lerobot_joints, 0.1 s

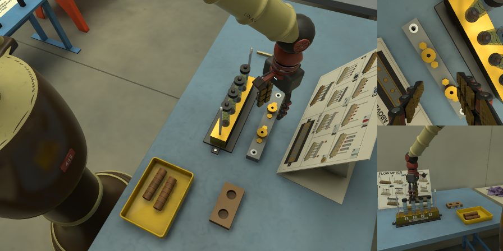R joints -27 52 36 43 0 48 -25, 698 334 933, 0 0 -100, -79 62 0, 58. Torso joints 422. Camera 648 -201 1668, -20 48 -86, 96 28 -7
{"j1.pos": -26.6, "j2.pos": 51.9, "j3.pos": 36.1, "j4.pos": 43.2, "j5.pos": -0.3, "j6.pos": 48.4, "j7.pos": -25.2, "grip.pos": 44, "t1.pos": 421.9}

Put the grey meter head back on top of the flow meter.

{"j1.pos": -26.6, "j2.pos": 54.4, "j3.pos": 36.0, "j4.pos": 42.4, "j5.pos": -0.2, "j6.pos": 46.3, "j7.pos": -49.7, "grip.pos": 44, "t1.pos": 422.0}
